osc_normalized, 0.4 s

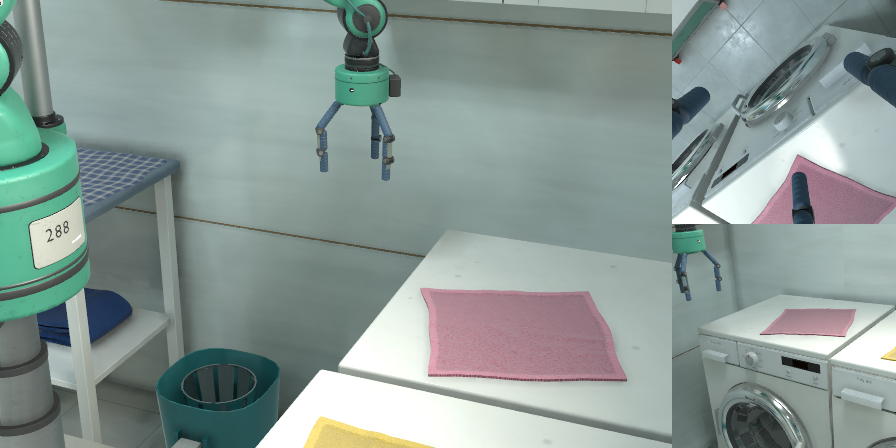R 601 355 1030, 0 0 -100, 0 100 0, 128. Camera 1248 -1298 1653, -36 85 -38, 92 39 -1

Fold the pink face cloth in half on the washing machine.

[0.081, -0.108, -0.018, -0.001, 0.001, 0.056, -0.55]
